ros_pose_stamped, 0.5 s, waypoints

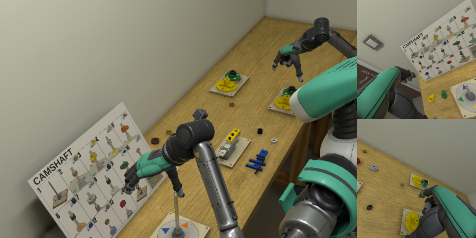R 403 -358 224, 0 0 -100, 97 -26 0, 72, tips 15 -12 123, 15 106 124, 7 44 74, -10 40 66, -21 39 59. L 408 433 303, 0 0 -100, -97 -26 0, 96, tips 15 12 123, 21 -106 124, 4 -106 125, -13 -107 122, -28 -104 102. Base. Camera -103 1050 1059, 47 -67 -57, -83 -55 -4
right_pose: {position: {x: 0.4034, y: -0.3577, z: 0.2242}, orientation: {x: -0.794, y: -0.608, z: -0.001, w: 0.000}}
right_gripper: {position: 0.0720}
right_thumb: {thumb_x: 0.0152, thumb_y: -0.0123, thumb_z: 0.1230}
right_index: {index_x: 0.0152, index_y: 0.1058, index_z: 0.1235}
right_middle: {middle_x: 0.0065, middle_y: 0.0436, middle_z: 0.0743}
right_ring: {ring_x: -0.0095, ring_y: 0.0400, ring_z: 0.0661}
right_little: {little_x: -0.0213, little_y: 0.0387, little_z: 0.0590}
left_pose: {position: {x: 0.4076, y: 0.4326, z: 0.3028}, orientation: {x: 0.794, y: -0.608, z: 0.001, w: 0.000}}
left_gripper: {position: 0.0960}
left_thumb: {thumb_x: 0.0151, thumb_y: 0.0120, thumb_z: 0.1231}
left_index: {index_x: 0.0211, index_y: -0.1057, index_z: 0.1242}
left_middle: {middle_x: 0.0040, middle_y: -0.1062, middle_z: 0.1253}
left_ring: {ring_x: -0.0125, ring_y: -0.1069, ring_z: 0.1215}
left_little: {little_x: -0.0281, little_y: -0.1044, little_z: 0.1022}
base: {forward: 0.0000, left: 0.0000, turn_left: 0.000}

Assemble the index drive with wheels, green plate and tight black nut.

finished: true
